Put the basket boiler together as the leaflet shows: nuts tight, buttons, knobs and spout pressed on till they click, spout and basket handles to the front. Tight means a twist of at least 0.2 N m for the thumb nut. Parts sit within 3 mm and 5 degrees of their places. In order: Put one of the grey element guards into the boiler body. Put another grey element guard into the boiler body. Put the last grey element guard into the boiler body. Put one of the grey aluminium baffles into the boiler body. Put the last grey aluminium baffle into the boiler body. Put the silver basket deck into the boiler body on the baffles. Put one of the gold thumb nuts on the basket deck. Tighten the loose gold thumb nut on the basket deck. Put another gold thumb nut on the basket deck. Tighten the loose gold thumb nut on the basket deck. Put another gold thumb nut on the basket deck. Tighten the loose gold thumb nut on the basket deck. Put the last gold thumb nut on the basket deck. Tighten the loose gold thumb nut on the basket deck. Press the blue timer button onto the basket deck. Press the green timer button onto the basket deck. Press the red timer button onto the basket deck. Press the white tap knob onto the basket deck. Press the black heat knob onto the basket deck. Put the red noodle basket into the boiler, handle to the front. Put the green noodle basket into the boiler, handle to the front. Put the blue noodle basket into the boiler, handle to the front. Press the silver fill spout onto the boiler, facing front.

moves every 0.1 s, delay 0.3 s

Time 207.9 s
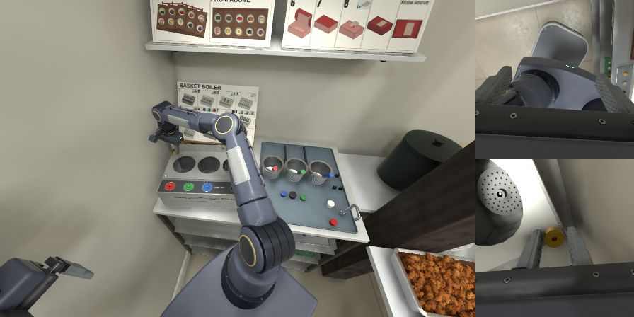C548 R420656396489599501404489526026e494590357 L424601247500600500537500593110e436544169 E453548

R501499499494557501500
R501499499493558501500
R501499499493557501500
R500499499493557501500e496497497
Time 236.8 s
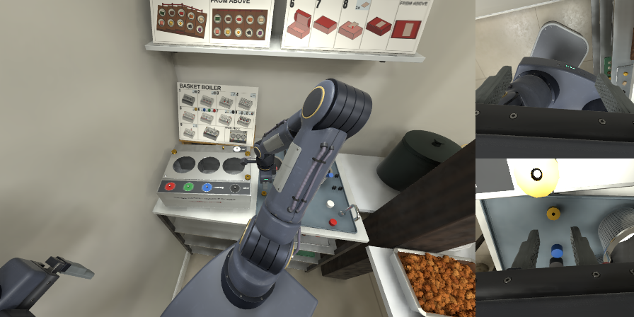C548 R531671360510599500500500600040e545547320 L424601247500600500537500593110e436543170 E453548

hold
hold
hold
R501512499
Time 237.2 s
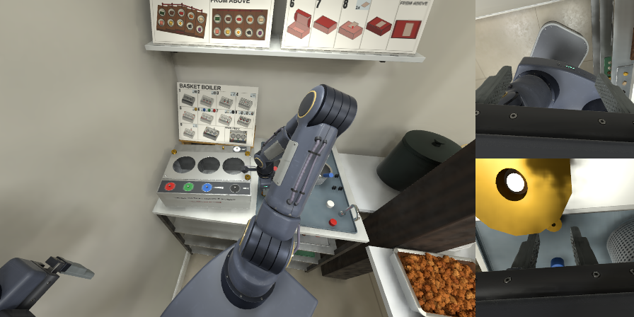C548 R532681360510599500500500600040e547554330 L424601247500600500537500593110e436543169 E453548

R502524498
R502525499
R502519500
R500510500
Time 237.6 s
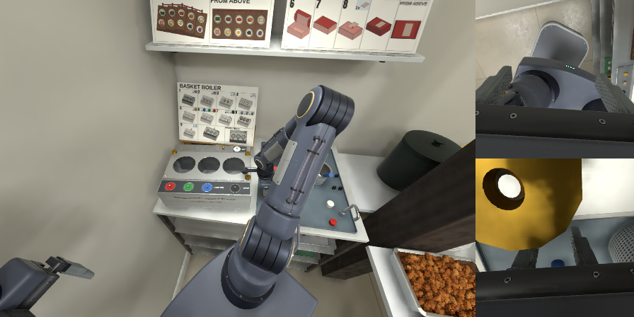C548 R533683360510599500500500600040e547555332 L424601247500600500537500593110e436543170 E453548

hold
R500499500
R500499500501500500460
hold
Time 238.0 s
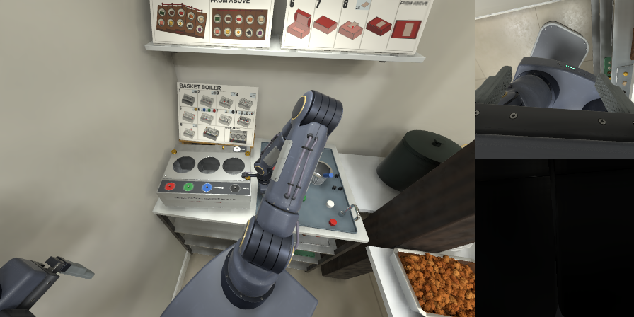C548 R533692360510599500500500600040e547561338 L424601247500600500537500593110e436543169 E453548

R500499499500500500500
hold
hold
hold
